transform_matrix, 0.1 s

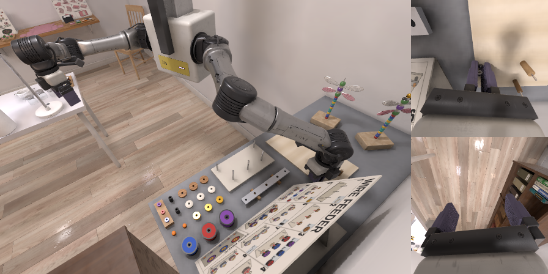R 559 -81 1087, 0 0 -100, 0 100 0, 94. L 200 770 821, 0 0 -100, -84 54 0, 11. Base. Camera 693 727 1450, -50 -48 -72, -61 79 -10
right matrix: -1.000 0.000 0.000 0.559 0.000 1.000 0.000 -0.081 0.000 0.000 -1.000 1.087; gripper: 0.094
left matrix: -0.540 -0.842 0.000 0.200 -0.842 0.540 -0.002 0.770 0.001 -0.001 -1.000 0.821; gripper: 0.011
base: 0.000 0.000 0.000

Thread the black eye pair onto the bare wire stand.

left matrix: -0.540 -0.842 0.000 0.198 -0.842 0.540 -0.002 0.769 0.001 -0.001 -1.000 0.835; gripper: 0.008
